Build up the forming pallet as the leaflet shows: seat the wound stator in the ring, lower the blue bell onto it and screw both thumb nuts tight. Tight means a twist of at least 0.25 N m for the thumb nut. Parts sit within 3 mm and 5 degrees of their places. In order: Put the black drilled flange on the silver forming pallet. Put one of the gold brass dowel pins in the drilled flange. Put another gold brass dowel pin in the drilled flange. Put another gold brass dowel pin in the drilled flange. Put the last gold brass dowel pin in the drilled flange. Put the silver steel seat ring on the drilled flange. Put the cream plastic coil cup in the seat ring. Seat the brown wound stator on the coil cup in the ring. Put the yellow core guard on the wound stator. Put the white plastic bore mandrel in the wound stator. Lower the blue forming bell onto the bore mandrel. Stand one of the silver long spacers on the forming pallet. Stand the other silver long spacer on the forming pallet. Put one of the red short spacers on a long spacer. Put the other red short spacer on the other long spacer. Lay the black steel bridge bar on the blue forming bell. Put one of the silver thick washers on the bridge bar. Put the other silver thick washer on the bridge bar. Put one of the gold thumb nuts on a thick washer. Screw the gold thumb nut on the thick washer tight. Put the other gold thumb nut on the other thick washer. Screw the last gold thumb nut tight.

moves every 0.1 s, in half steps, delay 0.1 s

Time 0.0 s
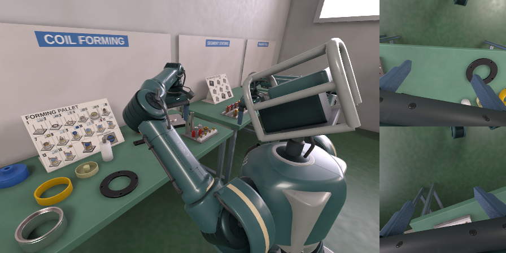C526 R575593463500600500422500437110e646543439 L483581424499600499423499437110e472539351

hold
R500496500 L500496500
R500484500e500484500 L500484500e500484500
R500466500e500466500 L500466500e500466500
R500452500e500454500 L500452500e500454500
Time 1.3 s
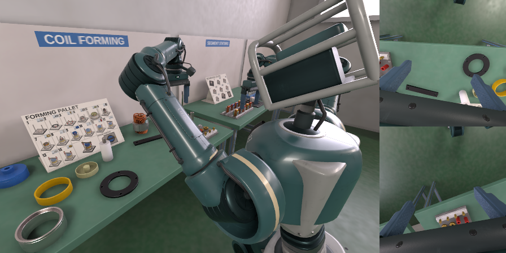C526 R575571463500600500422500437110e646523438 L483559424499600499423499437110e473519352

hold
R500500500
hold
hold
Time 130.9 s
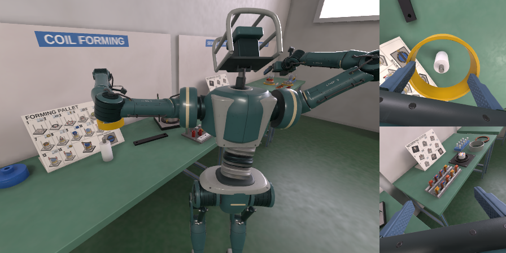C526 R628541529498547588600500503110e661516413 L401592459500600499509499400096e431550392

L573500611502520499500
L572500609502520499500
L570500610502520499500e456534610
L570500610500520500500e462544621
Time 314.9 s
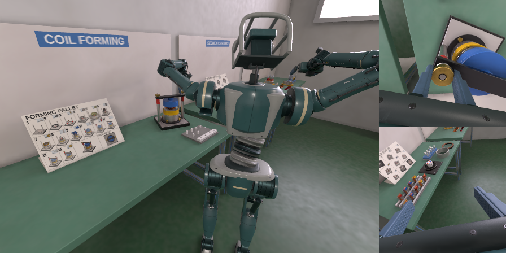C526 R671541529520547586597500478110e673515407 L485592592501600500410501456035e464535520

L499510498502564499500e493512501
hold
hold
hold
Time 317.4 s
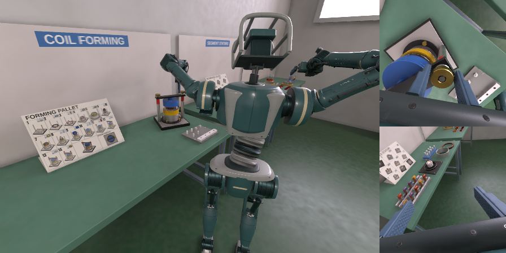C526 R671541529520547586597500478110e673515407 L486592592499600500597501477043e469528519

L500500500499390498500
L500498500500390500500
L500498500498390501500
L500500500497390500500e508494501
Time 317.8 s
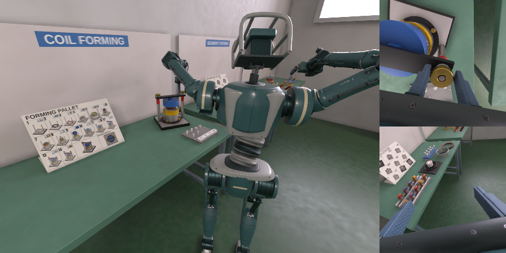C526 R671541529520547586597500478110e673515407 L485592592499600500584501554043e472524519

L500500500499390498500
L499500498499390498500e499502498
L500498500500390500500e500500500
L500500500497390500500e497504500
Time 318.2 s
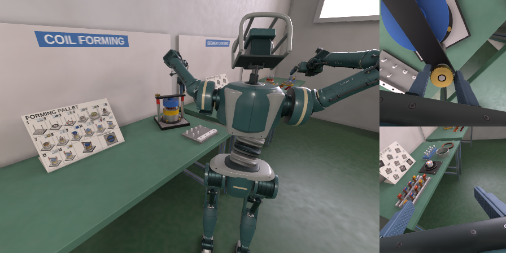C526 R671541529520547586597500478110e673515407 L485592592500600499519501598043e473523520

L500500500497390500500
L500500500499388498500e510490500
L503498500500390500500
L502500499500414500500
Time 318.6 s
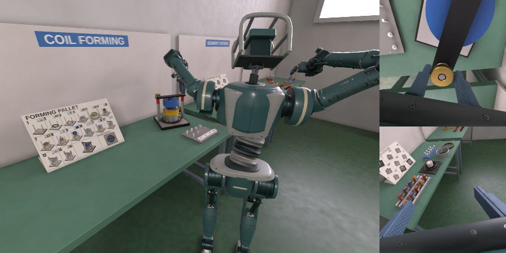C526 R671541529520547586597500478110e673515407 L485592592501600499442501581043e474522520

L500500500500456500500
hold
hold
L500500500499502498479
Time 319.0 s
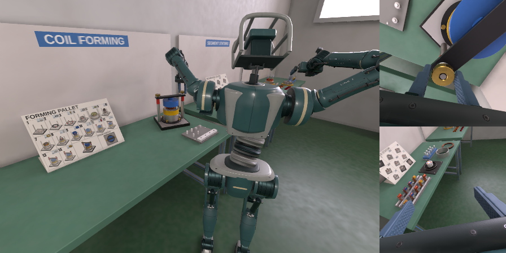C526 R671541529520547586597500478110e673515407 L485592592501600500415501552043e476520519

hold
L500500500500500500500
hold
L500500500500524500500
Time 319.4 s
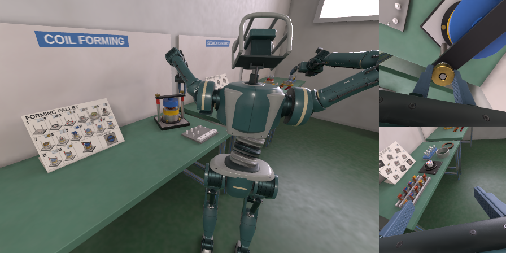C526 R671541529520547586597500478110e673515407 L485592592502600499415502553035e476520519

L500500500501568502500
L500500500501602502500
L499500498501612502500e476524501
L497500500503614500500
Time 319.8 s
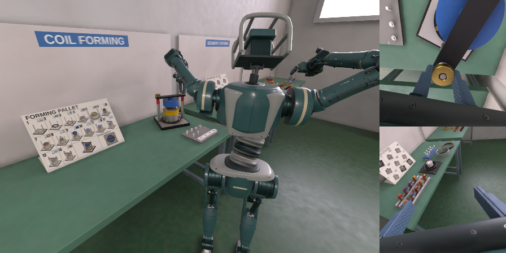C526 R671541529520547586597500478110e673515407 L485592592501600498444502583035e474522520

L498500501503614500500
L498500501504614502500
L497500502504612502500
L497500502504612499500
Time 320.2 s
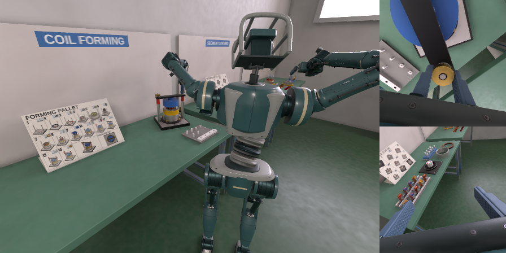C526 R671541529520547586597500478110e673515407 L486592591500600498524502597035e471526520

L497502502504614499500
L498502504504614499500e483520498
L498502504504614499500
L498502504504614499500
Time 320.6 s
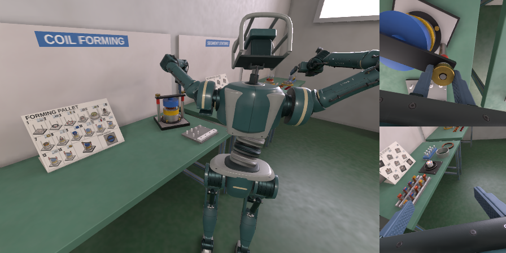C526 R671541529520547586597500478110e673515407 L485592591499600498588502548035e468529520

L499502506503614498500
L499502506503614498500
L501502504503612498500e486518498
L501502504503612498500
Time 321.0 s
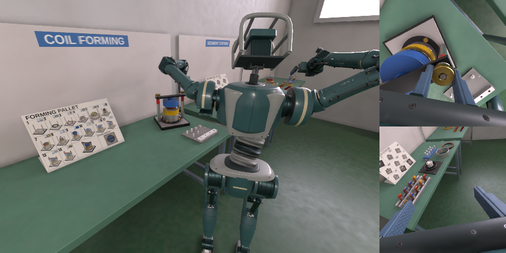C526 R671541528520547586597500478110e673515407 L485592591499600499595501467035e466532519

L501502504503614498500
L502502503502614499500
L502502503502614499500e492516499
L502502503502614499500
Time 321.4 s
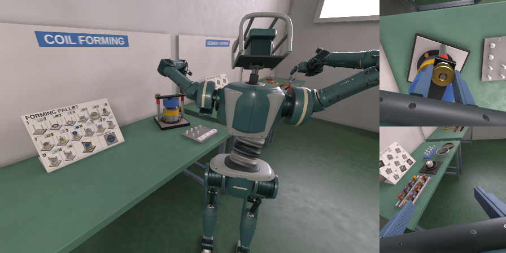C526 R671541529520547586597500478110e673515407 L485592592499600500540500409035e464535519

L502502503503614498500
L504502502503614498500
L503502500504614499500
L503502500504614499500e492516499
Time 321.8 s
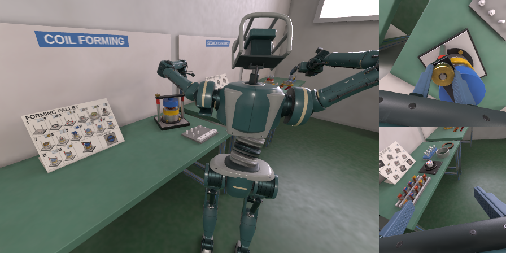C526 R671541529520547586597500478110e673515407 L485592592500600500460500408035e463537520

L503502500503614498500
L502502499503614498500
L502502499503614498500
L502502499502590499500
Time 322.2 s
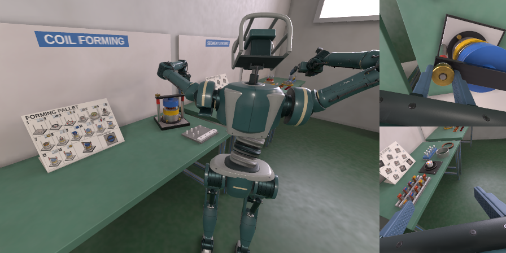C526 R671541529520547586597500478110e673515407 L485592592500600500405500468035e463539520

L500502497500546497500
hold
hold
hold
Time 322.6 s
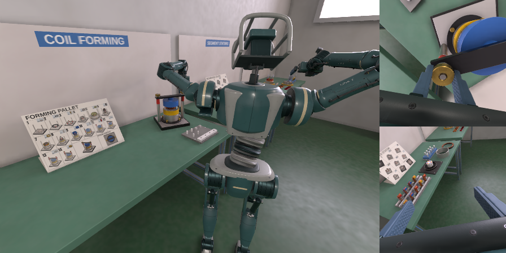C526 R671541529520547586597500478110e673515407 L485592592501600500400501509035e462540520

L500502497499498498510
L500502497499498498508
hold
hold
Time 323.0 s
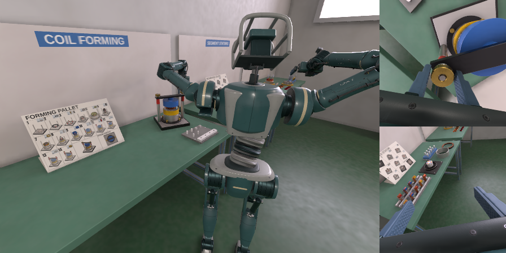C526 R671541529520547586597500478110e673515407 L485593592501600499400501508043e462540520

L501498502502476499500
L500498500500432500500e496502498
L500500500499402498500
L500502500499392498500
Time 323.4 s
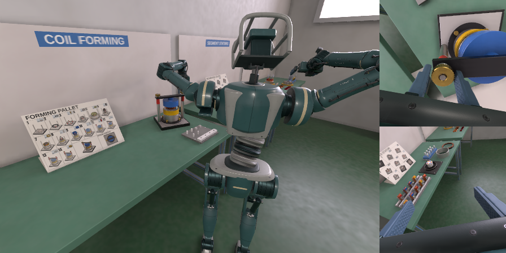C526 R671541529520547586597500478110e673515407 L485592592501600500403501477043e462540520

L500500500498390501500
L500498500497388500500
L501500502499388498500e502496499
L498500501500390500500
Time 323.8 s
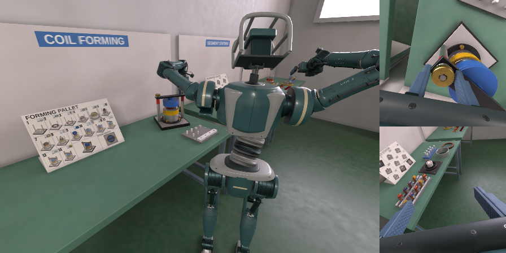C526 R671541529520547586597500478110e673515407 L485592592501600500449501414043e463538520

L500502500498390501500
L500500500499390498500
L500498500499390498500
L500498500499390498500e504492499
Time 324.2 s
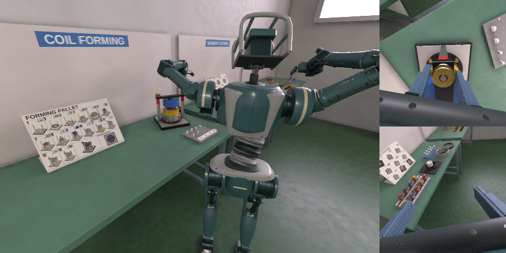C526 R671541529520547586597500478110e673515407 L485593592500600501527501404043e463536519

L500500500498390501500
L500500500498390501500
L500500500500390500500
L500500500500388500500e506492501
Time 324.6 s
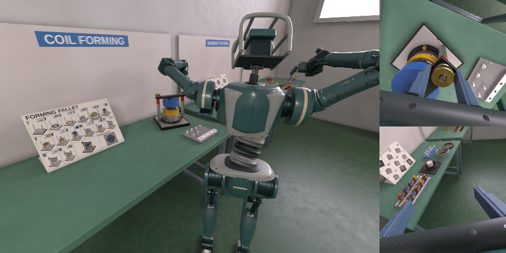C526 R671541529520547586597500478110e673515407 L485592592499600500588501453043e465533520

L500500500499388498500
L500500500499390498500
L500500500497390500500
L500500500497390500500
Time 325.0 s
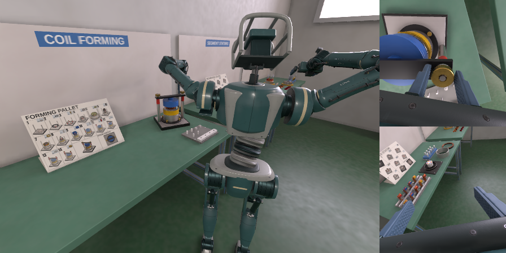C526 R671541529520547586597500478110e673515407 L485592592500600500595501532043e466531519

L500500500500390500500e508488501
L500500500500390500500
L500500500499390498500
L500498500497390500500
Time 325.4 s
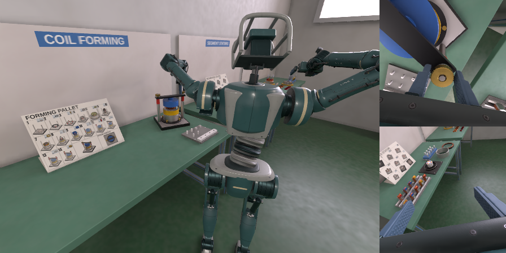C526 R671541529520547586597500478110e673515407 L485593592500600499543501590043e469528519

L503498500497390500500
L502500499498390501500e513484500
L500500500500390500500
L500500500499390498500
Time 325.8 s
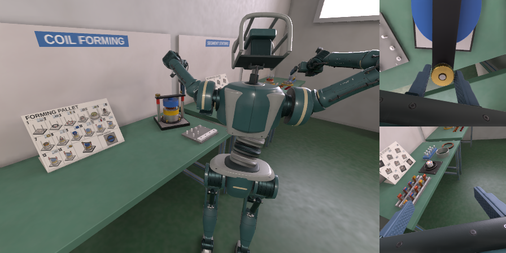C526 R671541529520547586597500478110e673515407 L485592592500600499464501593043e472524520

L500500500499414498500
L500500500500456500500
hold
hold
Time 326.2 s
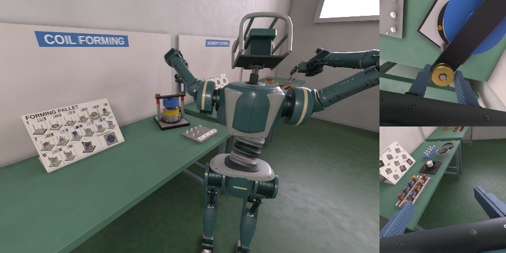C526 R671541529520547586597500478110e673515407 L485592592501600499424501565043e475521519

L501500502500502500479
hold
hold
hold
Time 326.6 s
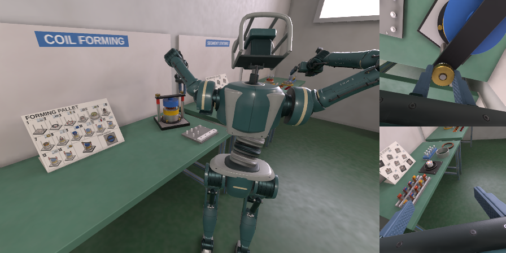C526 R671541529520547586597500478110e673515407 L485592592501600499424501565035e475521519

L500500500500524500500
L500500500500566500500
L500500500500598500500
L497500500501608502500e480522500
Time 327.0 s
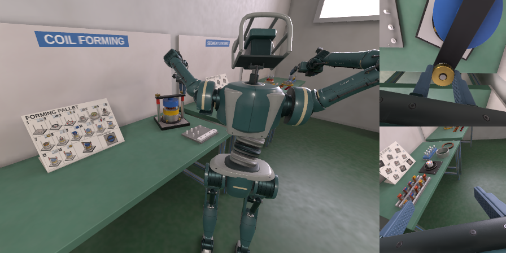C526 R671541529520547586597500478110e673515407 L485592592501600499448502585035e474522520

L498500501503610500500
L498500501503610500500
L498500501503610500500
L497500502503612500500
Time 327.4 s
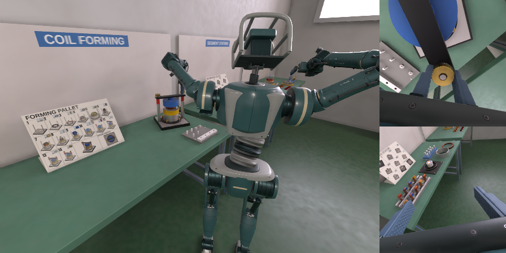C526 R671541529520547586597500478110e673515407 L486593591500600498525502597035e471526520

L497500502504612499500
L498500504504610499500e482520496
L498500504504610499500
L498500504504610499500
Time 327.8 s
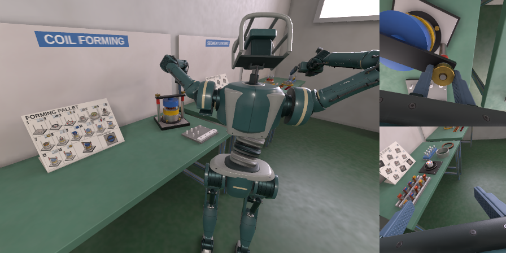C526 R671541529520547586597500478110e673515407 L485593591499600498588502548035e468529520

L499500506504610499500
L499500506503610498500
L499500506503610498500
L501500504503612498500e486520498
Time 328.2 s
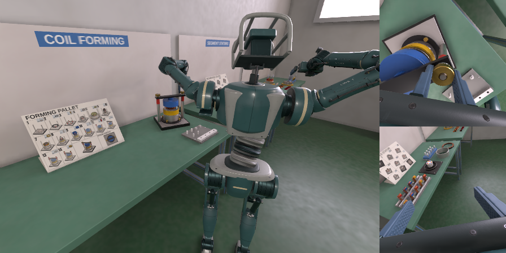C526 R671541529520547586597500478110e673515407 L485593591498600499595501470035e466532520

L501500504503612498500
L501500504503610498500
L502500503503610498500
L502500503503610498500
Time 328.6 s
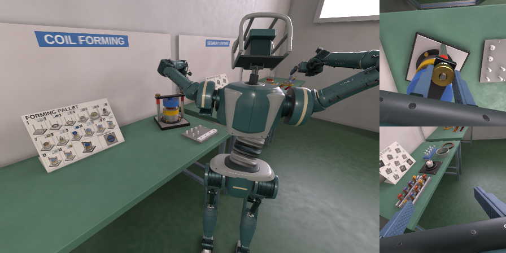C526 R671541529520547586597500478110e673515407 L485593592499600500545500411035e464535520

L502500503502612499500
L504500502502612499500e493516501
L504502502503612498500
L503500500503610498500
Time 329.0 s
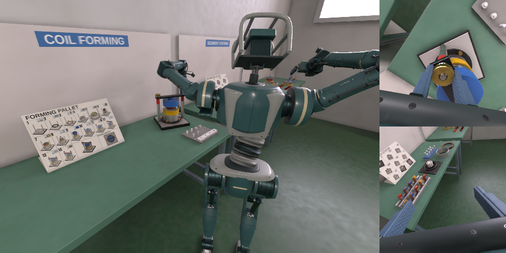C526 R671541529520547586597500478110e673515407 L485593592500600500466500406035e463537520

L503502500503610498500
L503502500503612498500
L502502499503612498500e492514499
L502502499503610498500
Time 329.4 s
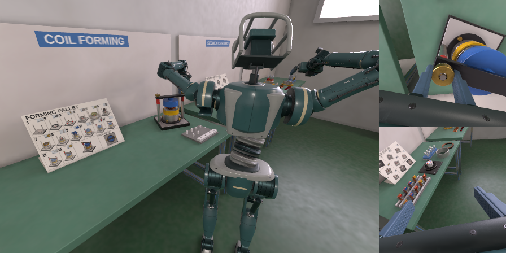C526 R671541529520547586597500478110e673515407 L485593592500600499408500460035e463539520

L502502499503586498500
L500502497500544497500
hold
hold
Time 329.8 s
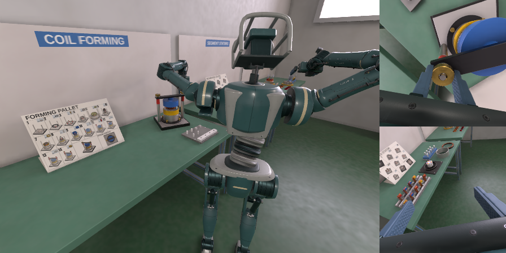C526 R671541529520547586597500478110e673515407 L485593592501600500400501508035e462540521

hold
L500500497499500498510
L500500497499500498508
hold
hold
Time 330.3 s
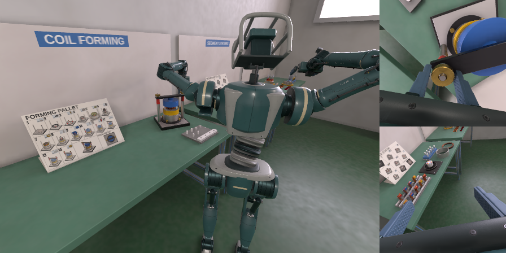C526 R671541529520547586597500478110e673515407 L485593592501600499400501509043e462540520

L500502500500474500500
L500502500500432500500
L500500500500402500500e499498498
L500498500499390498500
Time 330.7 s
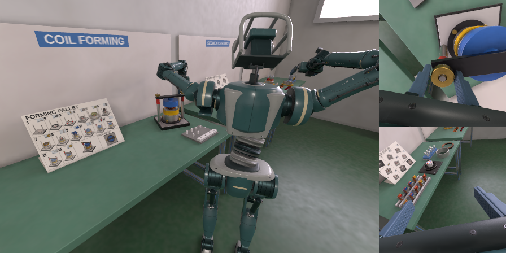C526 R671541529520547586597500478110e673515407 L485593592501600500401501487043e462540520

L500500500499390498500
L501500502499390498500
L501500502500390500500
L498500501498388501500e503496500
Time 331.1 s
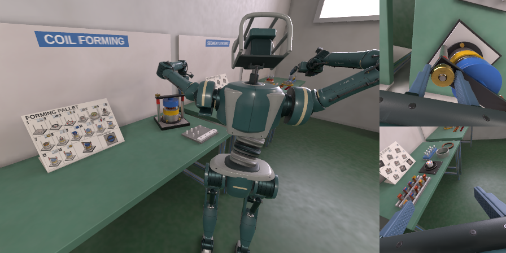C526 R671541529520547586597500478110e673515407 L485593592501600501441501420043e462538520

L500500500497390500500
L500500500499390498500
L500498500500390500500
L500500500500388500500
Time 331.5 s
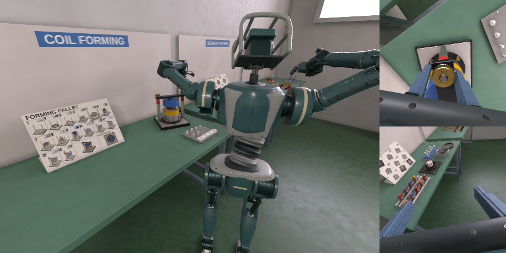C526 R671541529520547586597500478110e673515407 L485593592500600501517501401043e463537520

L500500500499390498500e506492501
L500500500499390498500
L500500500497390500500
L500498500498390501500
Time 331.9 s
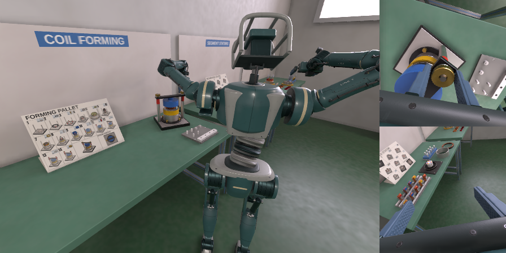C526 R671541529520547586597500478110e673515407 L485593592500600500583500444043e464534519

L500500500498390501500e506492501
L500500500500388500500
L500502500499390498500
L500498500499390498500
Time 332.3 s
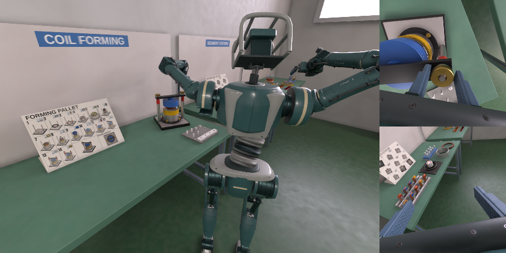C526 R671541529520547586597500478110e673515407 L485593592499600499598501522043e466532520

L500500500498390501500
L500500500498390501500
L502500499499390498500e510488500
L500500500499388498500
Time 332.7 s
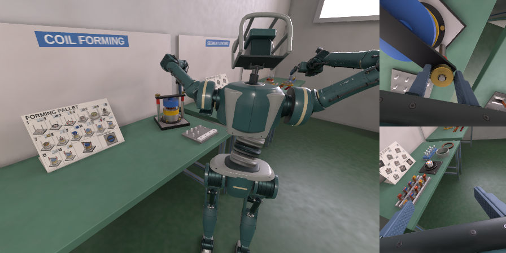C526 R671541529520547586597500478110e673515407 L485593592499600499552501585043e469528520

L500500500500388500500
L501498502498390501500
L502500499497390500500e513484500
L500500500499390498500
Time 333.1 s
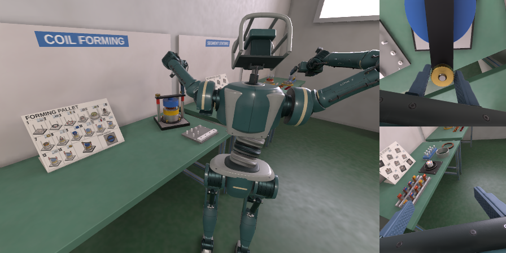C526 R671541529520547586597500478110e673515407 L485593592500600499474501596043e472524520

L500500500499414498500
L500500500500458500500
L500500500500488500500
L500500500
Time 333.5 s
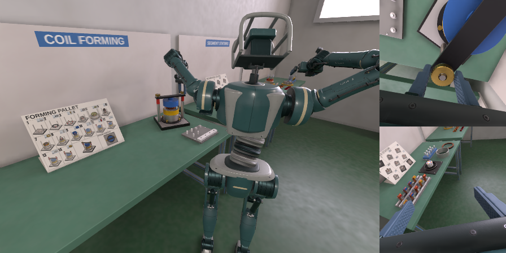C526 R671541529520547586597500478110e673515407 L485593592501600499424501565043e474522520

L500500500500500500479
hold
hold
hold
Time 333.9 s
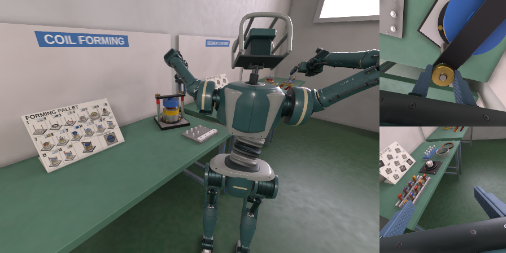C526 R671541529520547586597500478110e673515407 L485593592501600499424501565035e474522519

hold
hold
L500500500500526500500
L500500500500568500500
L500500500501598502500
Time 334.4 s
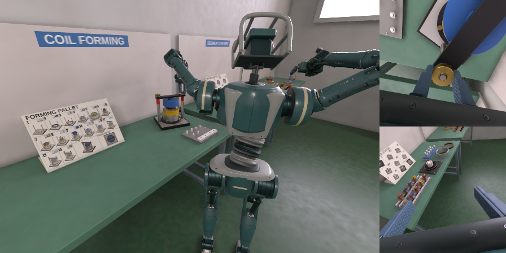C526 R671541529520547586597500478110e673515407 L485593592501600499428501570035e474522520

L500500500501608502500
L498500501503612500500e480522500
L498500501503612500500
L498500501503610500500
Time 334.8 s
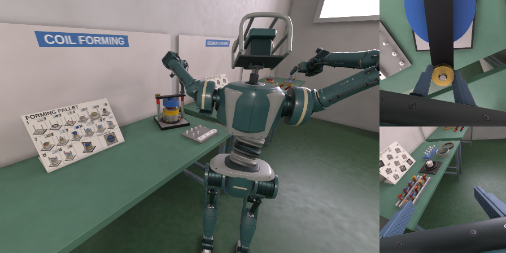C526 R671541529520547586597500478110e673515407 L486593592500600498496502600035e471526520

L497500502503610500500
L497500502504612499500
L498500504504610499500e482520496
L498500504504610499500
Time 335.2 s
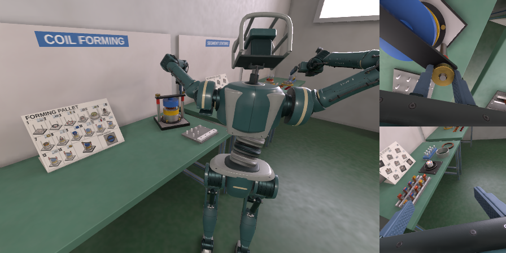C526 R671541529520547586597500478110e673515407 L485593591499600498569502572035e469529520

L498500504504610499500
L498500504503612498500
L499500506503612498500
L501500504503610498500
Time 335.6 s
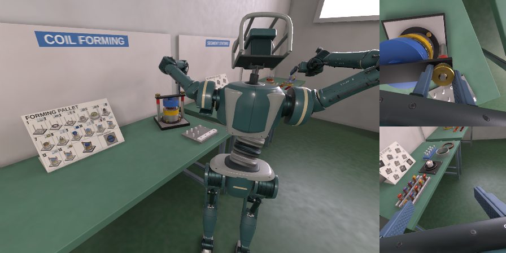C526 R671541529520547586597500478110e673515407 L485593591498600499600502500035e466532520

L501500504503610498500e486520498
L501500504503612498500
L501500504503612498500
L502500503503610498500
